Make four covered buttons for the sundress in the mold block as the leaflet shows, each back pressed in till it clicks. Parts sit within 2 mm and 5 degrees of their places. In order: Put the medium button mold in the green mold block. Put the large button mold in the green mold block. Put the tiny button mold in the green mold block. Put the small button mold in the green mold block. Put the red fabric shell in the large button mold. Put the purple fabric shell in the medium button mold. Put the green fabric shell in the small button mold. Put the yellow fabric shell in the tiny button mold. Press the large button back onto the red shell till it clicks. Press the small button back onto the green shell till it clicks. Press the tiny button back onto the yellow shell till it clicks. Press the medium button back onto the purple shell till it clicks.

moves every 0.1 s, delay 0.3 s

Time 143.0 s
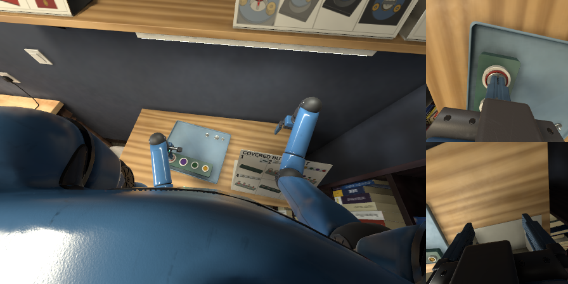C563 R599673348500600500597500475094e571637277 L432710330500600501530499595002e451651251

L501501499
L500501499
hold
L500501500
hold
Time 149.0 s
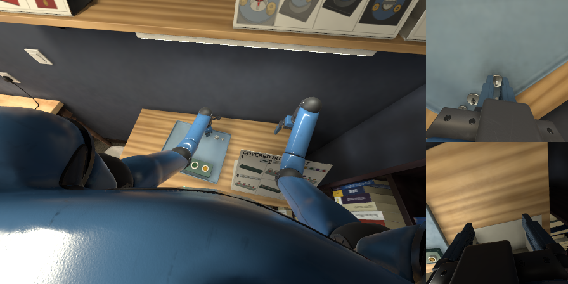C563 R599673348500600500597500475094e571637277 L489719375500600500469500595016e463640301

hold
hold
hold
hold
hold
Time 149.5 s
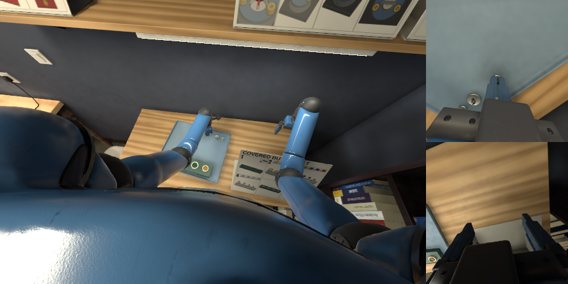C563 R599673348500600500597500475094e571637277 L489718375500600500469500595002e463640302

hold
L500493499500502500500
L500485499500504500500
L500480498500505500500
L499477496500505500500
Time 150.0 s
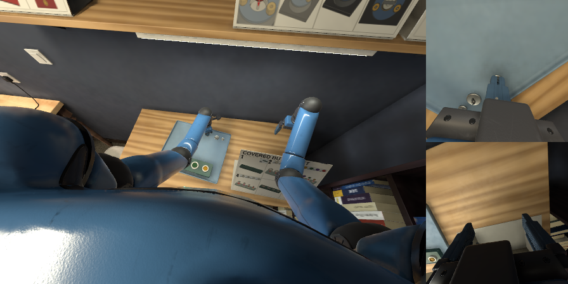C563 R599673348500600500597500475094e571637277 L489718375500600500470500595002e463640301

L496476490500506500500
L494478483500508500500
L492483476499508500500
L491489470499508501500
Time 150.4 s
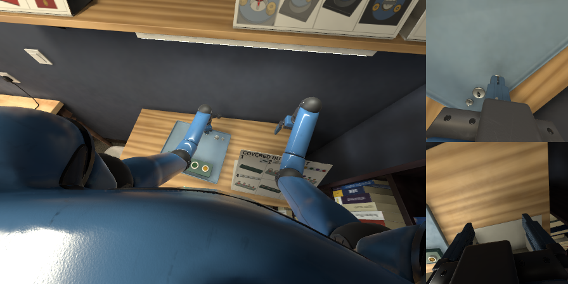C563 R599673348500600500597500475094e571637277 L488709374500600501477499597002e462642297

L489494466500509501500
L489497464500509500500
L489498463499509500500
L489499462499510500500
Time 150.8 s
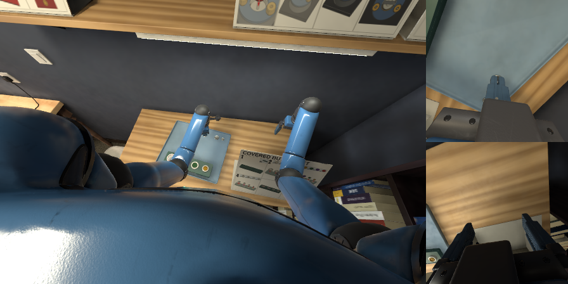C563 R599673348500600500597500475094e571637277 L484702360500600501491499600002e458647284

L489501462500510500500
L489503463500509500500
L489503465499509500500
L489503467499508500500
